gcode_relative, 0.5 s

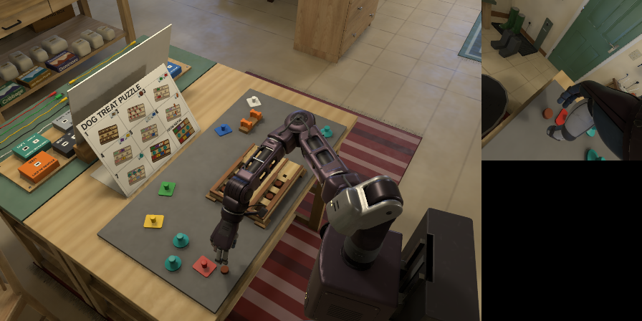R 340 -91 84, 0 -1 -100, 16 99 -1, 43, tips 13 12 104, 20 67 105, 5 67 105, -8 34 55, -18 33 50. Base. Camera 115 467 1120, 22 -65 -73, -95 -32 0

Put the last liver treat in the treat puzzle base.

G91 G1 X3.0 Y12.9 Z-25.4 A0.0 B-0.4 C2.8 S42.8
